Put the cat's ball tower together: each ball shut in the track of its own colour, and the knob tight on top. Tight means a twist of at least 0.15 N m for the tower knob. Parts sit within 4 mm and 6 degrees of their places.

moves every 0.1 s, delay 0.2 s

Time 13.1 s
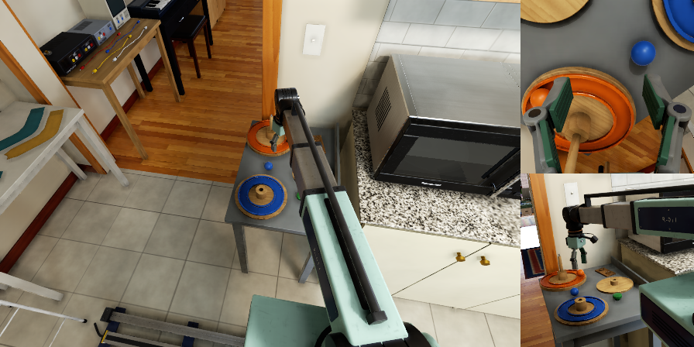C553 R519690428499600500414500449068e523631404

R478500464500521501500
R479503465500520500500
R480505465500520500500
R481507464499521500500
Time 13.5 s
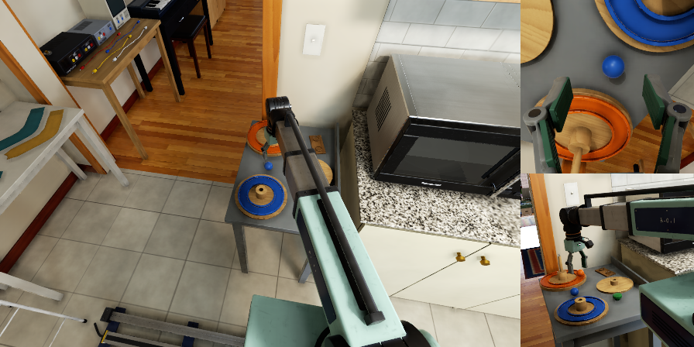C553 R511689415499600501404499473068e516631391

R480508462499521501500
R481510462500520501500
R482513463500518500500
R486516467500515500500
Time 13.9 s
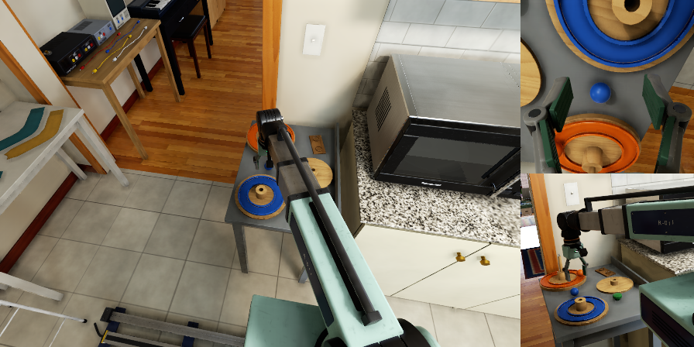C553 R504692402499600500400499498068e511633378

R488518472500512500500
R493516480500508500500
R495512487500505500500
hold
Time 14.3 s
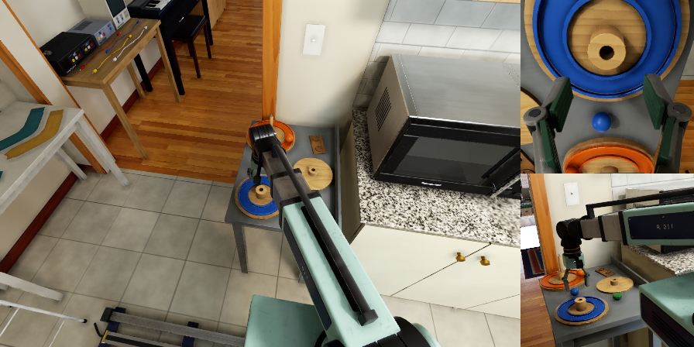C553 R500698392499600501401499515068e507638368

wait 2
R500500500
hold
R500501500
R501504500
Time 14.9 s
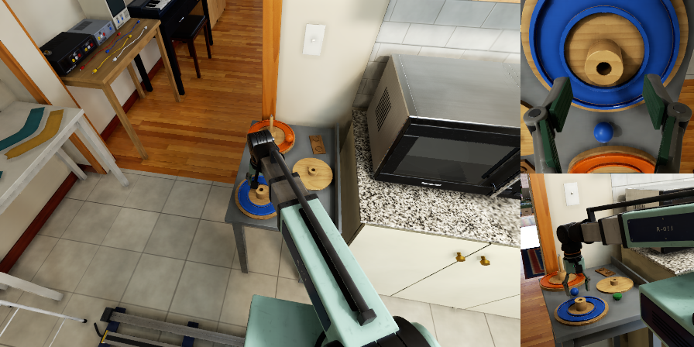C553 R499700390499600501401499517068e507639366

R501509500
R501515499
R501519499
R502523499
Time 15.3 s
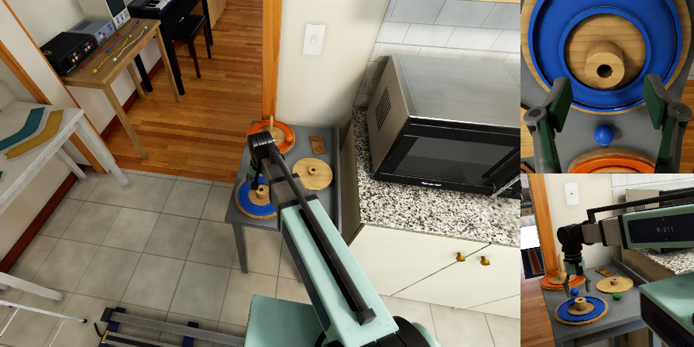C553 R500703390499600501401499517068e507642366

R502525500
R502523500
R501519499
R500512499
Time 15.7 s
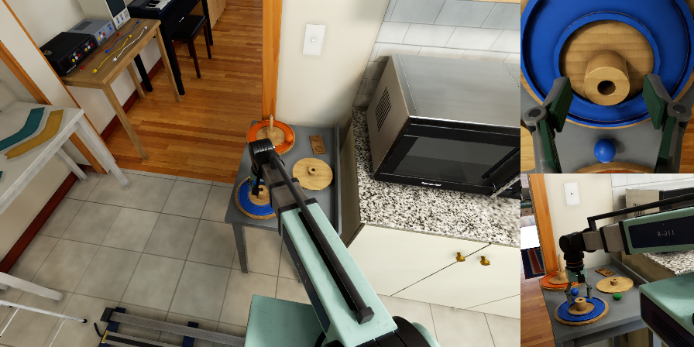C553 R500711390499600501401499517068e507649366

R500508500
R500504500
hold
hold
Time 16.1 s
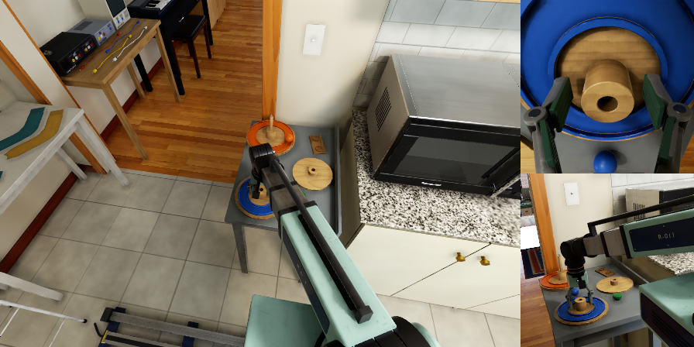C553 R500715390499600501401499517068e507652366

hold
R500500500500501500460
R500500500500501500460
R500500500500500500460
R500500500500500500460
R500500500500500500478
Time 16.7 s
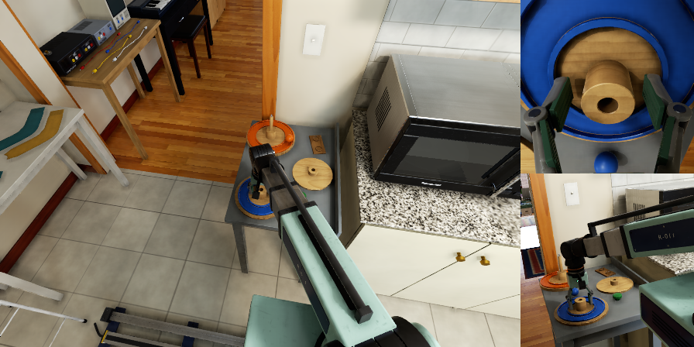C553 R500715390499600501402499517057e507652366

hold
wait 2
R500494501
R500486501
R500477502
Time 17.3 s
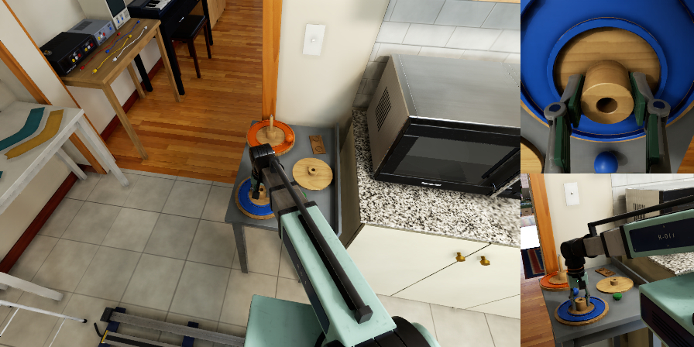C553 R500715390499600501401499517043e508652366

R500471503
R500466506
R500463509
R502464515
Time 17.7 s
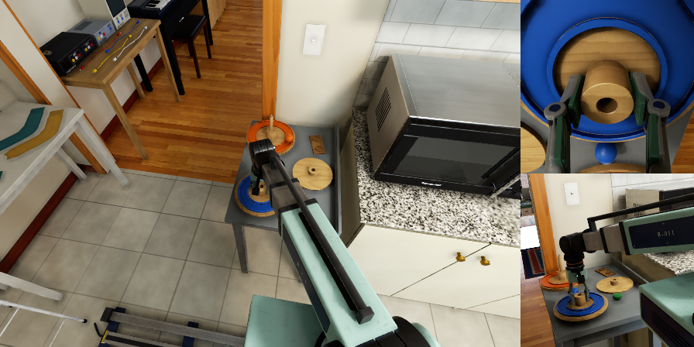C553 R500705391499600501402499517043e508644367

R505467520
R506469523
R505471525
R504472527
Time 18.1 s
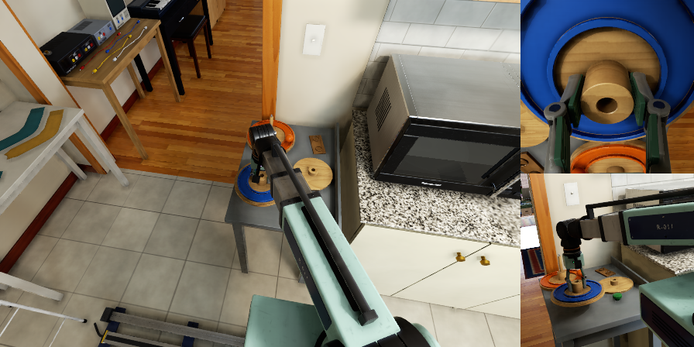C553 R502693397499600501401499517043e508634373

R504474530
R504476533
R504479534
R503481534
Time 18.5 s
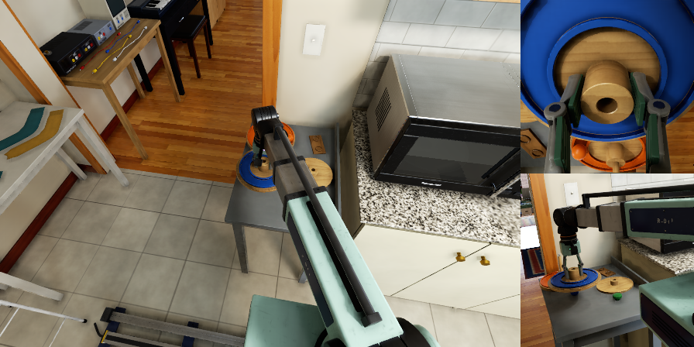C553 R503685406499600501401499517043e509626383

R503481534
R504482535
R505484536
R506486538
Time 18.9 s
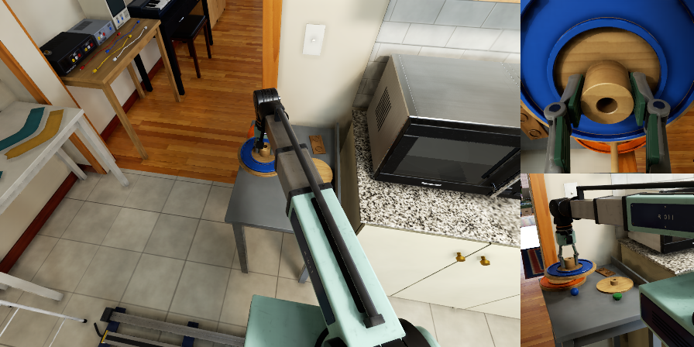C553 R504677420499600501401499517043e510620396

R506487539
R507490540
R506494540
R506497539
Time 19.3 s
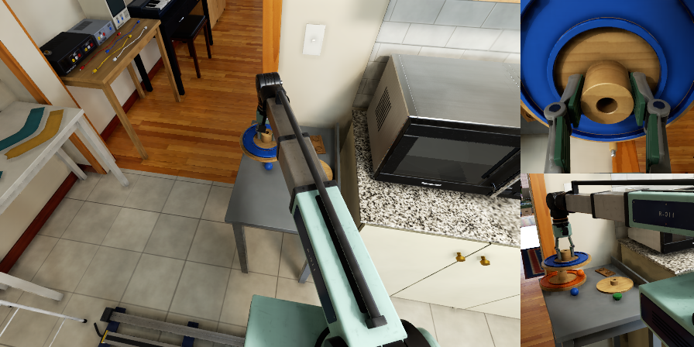C553 R506673432499600501402499517043e512616409

R506498538
R505498538
R504498539
R505499540
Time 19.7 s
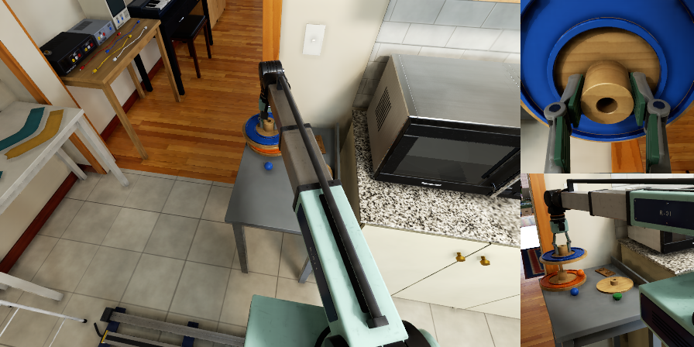C553 R509672446499600501402499517043e513616423

R506501539
R507502537
R506502535
R506503530
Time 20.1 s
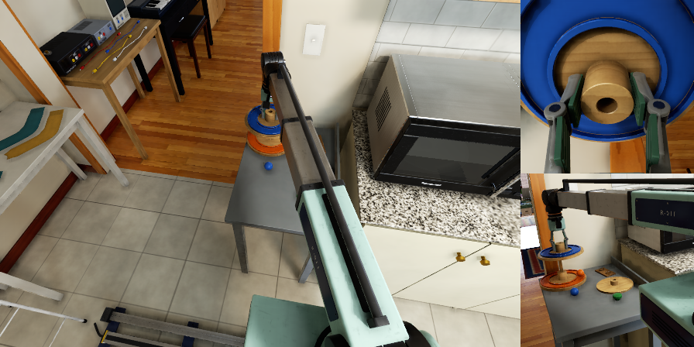C553 R511673462499600501401499517043e515616437

R505503525
R503503517
R502502512
hold
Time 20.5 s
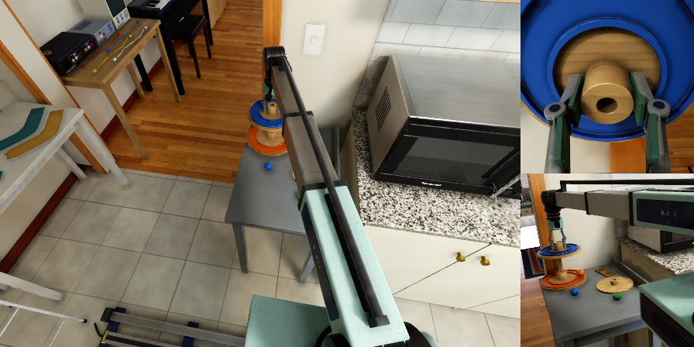C553 R513674471499600501402499517043e516617447

hold
hold
hold
hold
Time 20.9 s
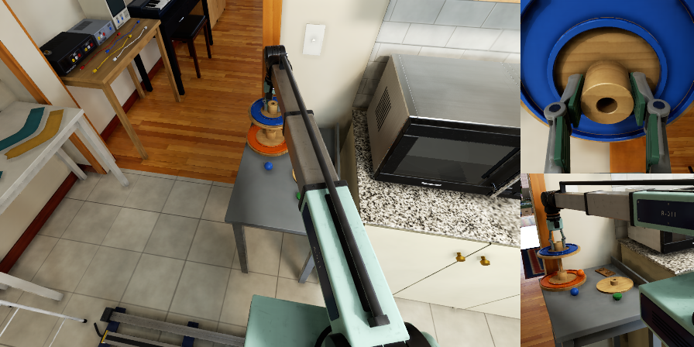C553 R513675473499600501402499517043e516618448

R499501500
R498503501
R497505501
R498505501
R499506501
R500506501
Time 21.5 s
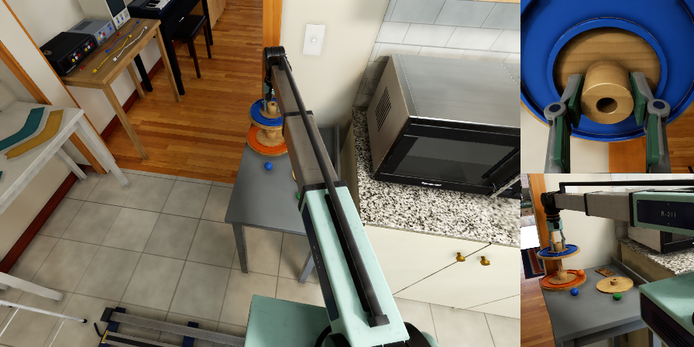C553 R512676473499600501402499517043e516619448

hold
hold
hold
R500501499
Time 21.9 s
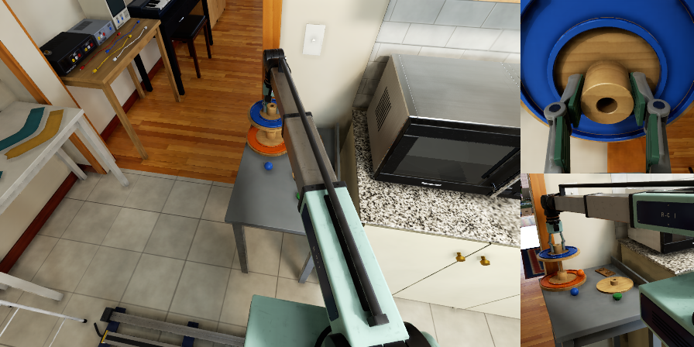C553 R512678474499600501402499517043e516621449

R500504499
R500507498
R500509498
R499509498
R499508499
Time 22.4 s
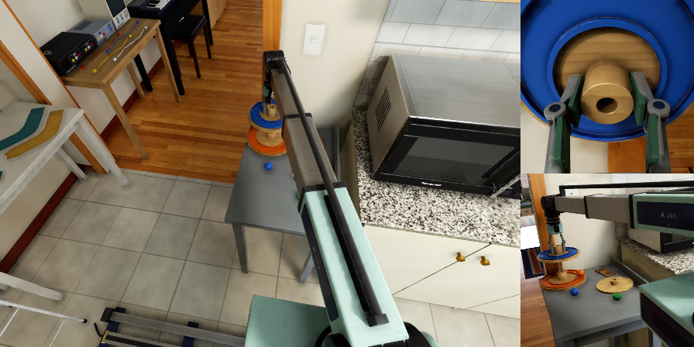C553 R512680473499600501402499517043e516623448

R499505500
R499503500
hold
hold
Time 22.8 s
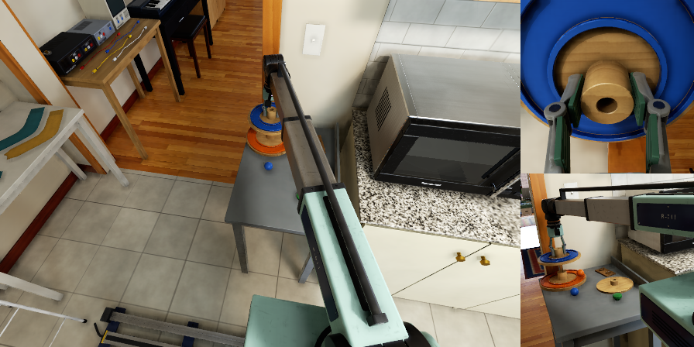C553 R512683473500600501402499517043e516626448

hold
R499501499
R499504499
R499508499
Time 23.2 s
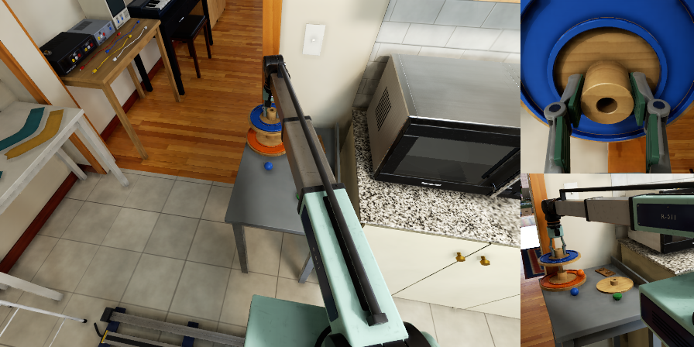C553 R512684473500600501402500517043e515626448

R499511499
R499513499
R499515499
R499516499
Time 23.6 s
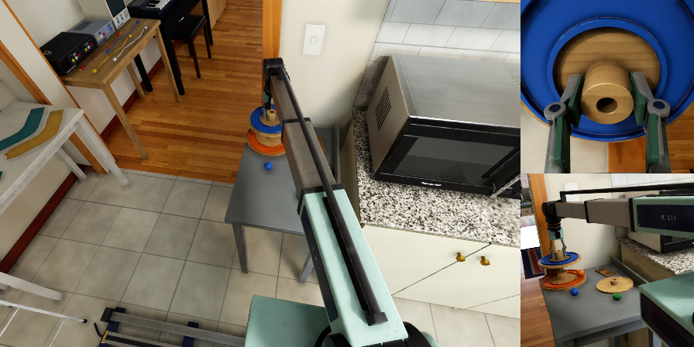C553 R512687473500600501402500517043e515629448

R499516500
R499516499
R499515499
R499515499
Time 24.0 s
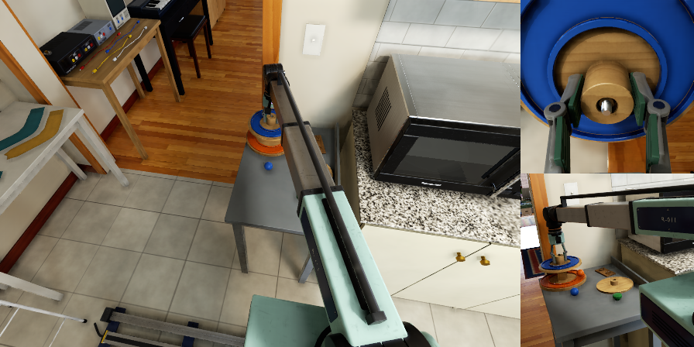C553 R512694473499600501402499517043e516634448

R499513499
R499511499
R499510499
R499508499
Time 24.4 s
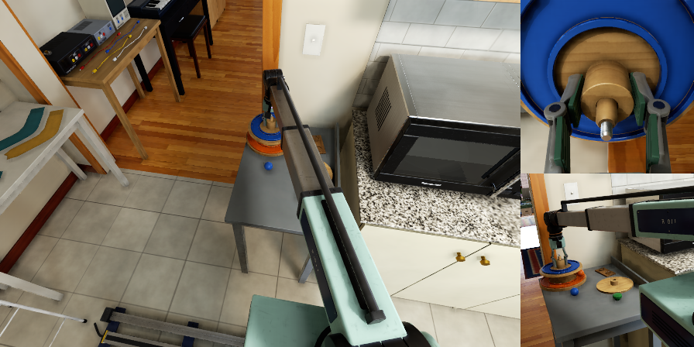C553 R512698473499600501402499517043e516639448

R499506499
hold
hold
R499502499499500500520
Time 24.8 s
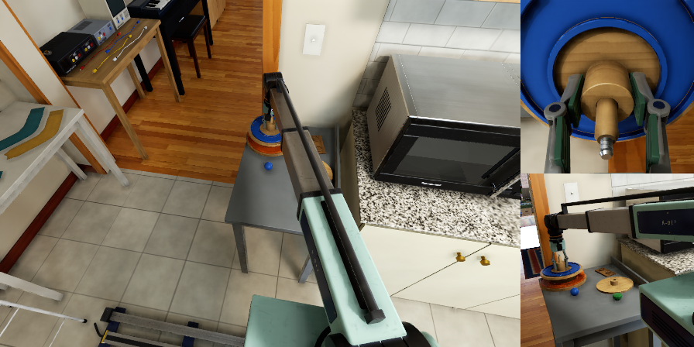C553 R512701473499600501402499517043e516641448

hold
hold
hold
hold
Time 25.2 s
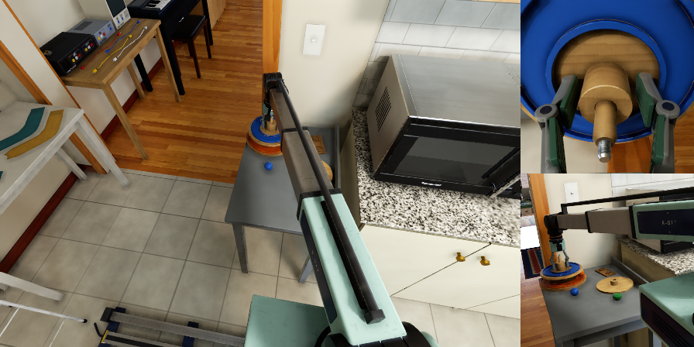C553 R512701473499600500402499517064e515641449

hold
R500495497
R499490492
R498486485
R497485479
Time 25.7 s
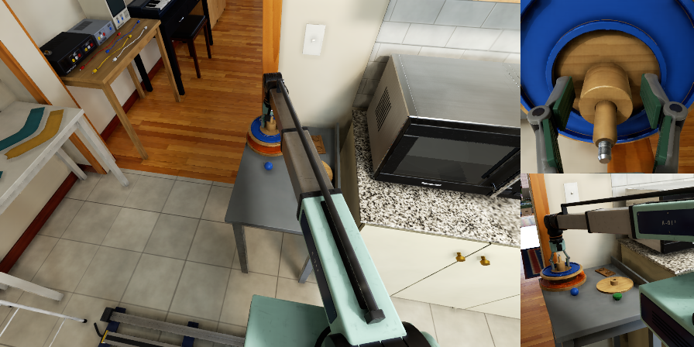C553 R512700473499600500402499517064e515640448

R496486474
R495488470
R495492466
R496496464
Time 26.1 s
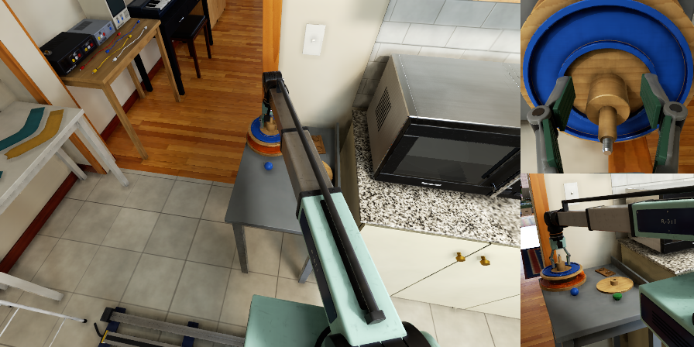C553 R511695465499600500401499517064e514636439

R497500464
R498503466
R499506466
R500508466
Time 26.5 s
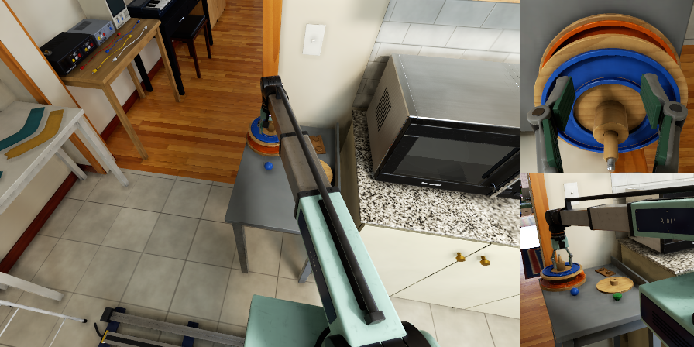C553 R509694452499600500402499517064e513635426

R500509466
R500510467
R499513469
R499517471
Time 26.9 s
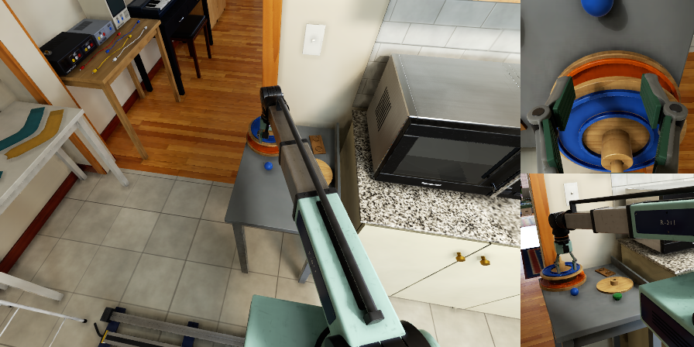C553 R509697440499600500402499517064e514638414

R500523476
R501526480
R501529486
R500530490
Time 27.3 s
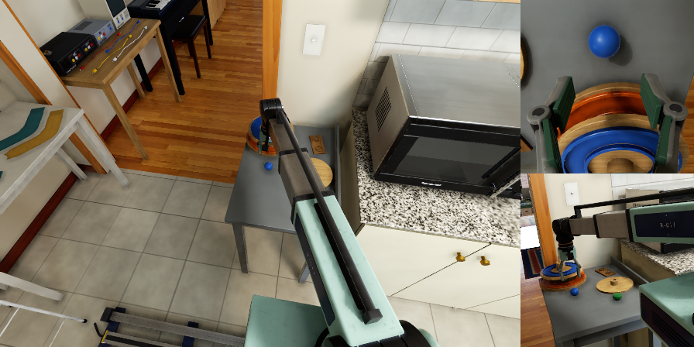C553 R509703430499600500402499517064e514644405

R499527495
R498523497
R498517498
R499512499
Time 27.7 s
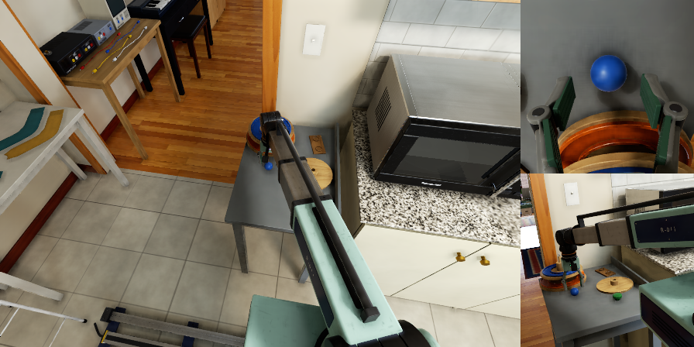C553 R509714427499600500402499517064e514653403

R500506499
hold
hold
hold
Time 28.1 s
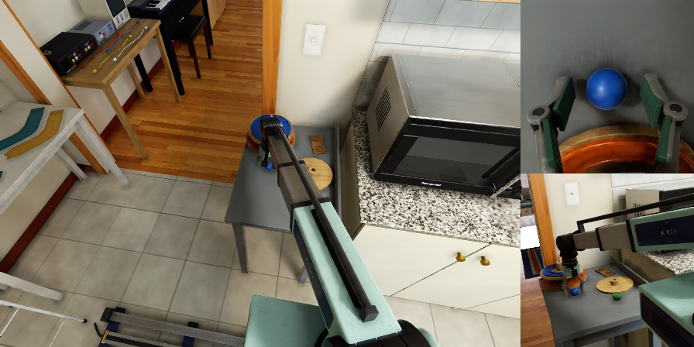C553 R509718426499600500402499517064e513655403

R500500500500500500466
hold
hold
hold
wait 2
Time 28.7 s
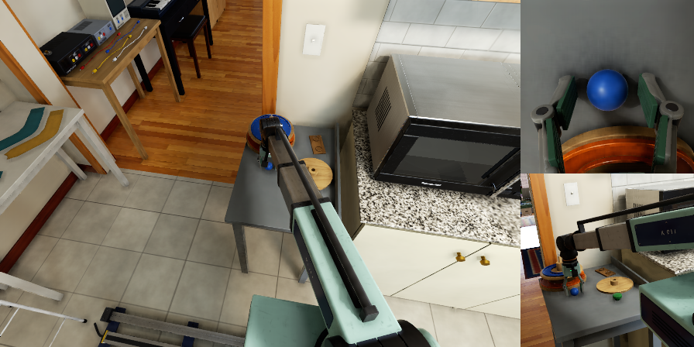C553 R509718426499600500402499517039e513655403

hold
R500500500500500500493
R500500500500500500504
hold
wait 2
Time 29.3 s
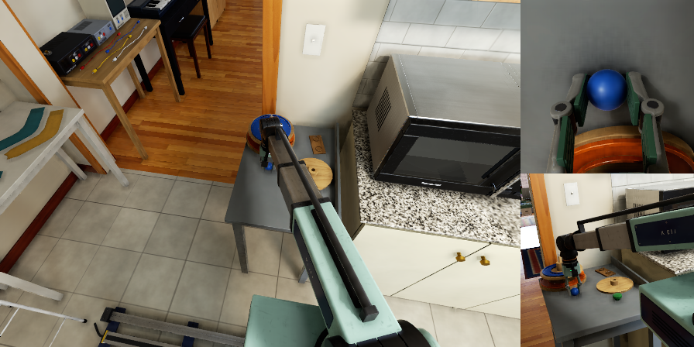C553 R509718426499600500402499517036e513655403

hold
R500496500
R500491500
R499485501
R499480501
R499476503
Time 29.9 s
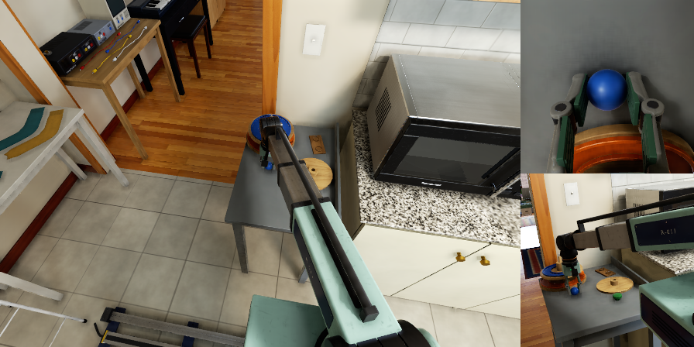C553 R509715426499600500402499517036e513653402

R500473504
R500473507
R501475510
R501476515
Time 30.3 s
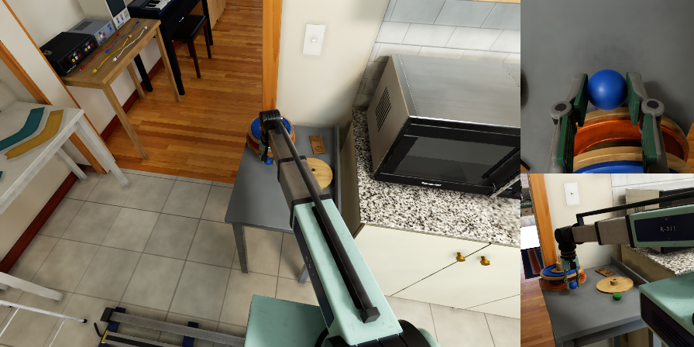C553 R508707427499600500402499517036e513645404

R501478518
R500481520
R500484521
R500489523
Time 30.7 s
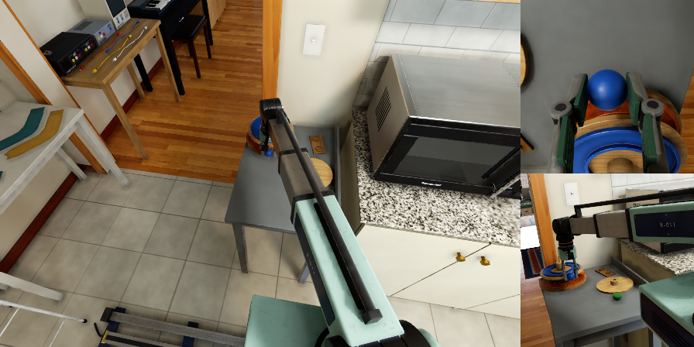C553 R509698433499600500402499517036e513638409

R501493525
R501496527
R501497527
R501498527
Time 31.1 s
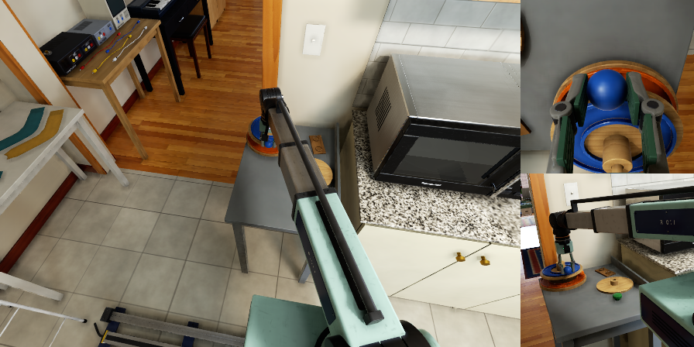C553 R509694442499600500402499517036e513635418

R501500527
R502505525
R502510521
R502514513
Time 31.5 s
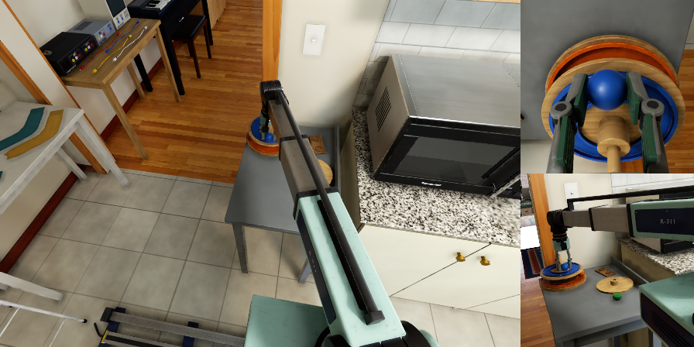C553 R509694451499600500402499517036e514635428

R501514506501500500500
R501513502
R500510500
R500507500
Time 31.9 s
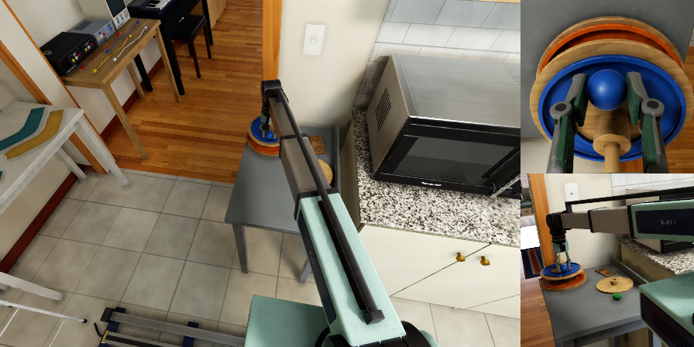C553 R510699455499600500402499517036e514640431

R500503500
hold
hold
R500500500500500500518
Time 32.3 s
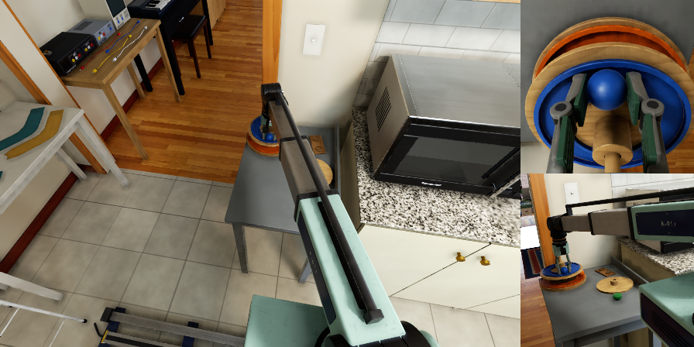C553 R510701455499600501402499517036e514641431

hold
hold
hold
hold
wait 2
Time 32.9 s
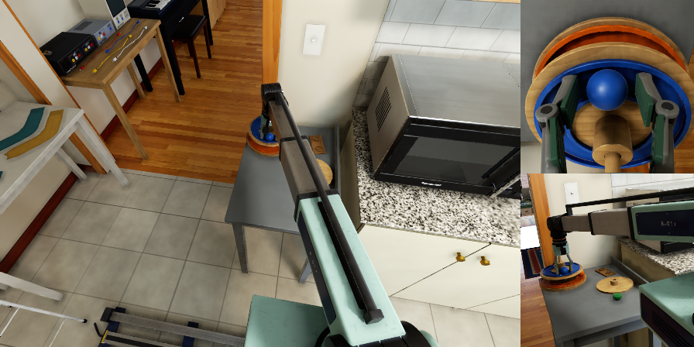C553 R510701455499600501402499517054e514641431

hold
R500493500500500500511
R500485500
R500475497
R502471493
R510473486
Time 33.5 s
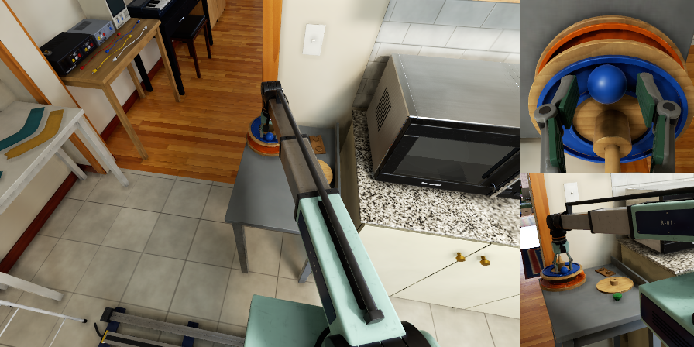C553 R510696455499600501402499517065e514637430

R520479479
R527488473
R530494471
R532499472
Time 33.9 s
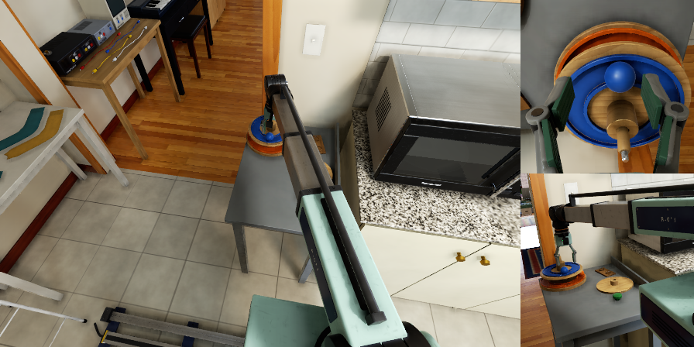C553 R516688449499600501402499517065e519630424

R533502474
R534506476
R534508477
R535510477
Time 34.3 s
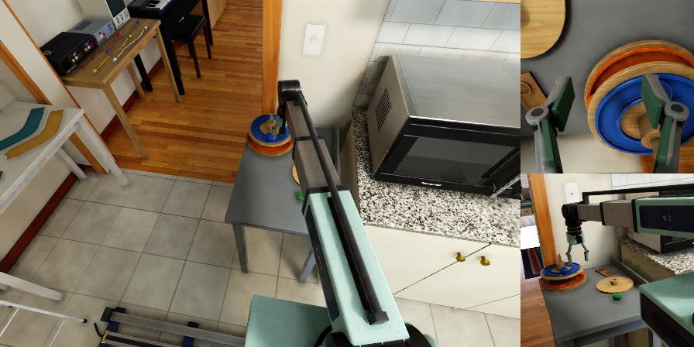C553 R529689438499600501402499517065e530630414

R536510476
R534512476
R532514477
R530517479
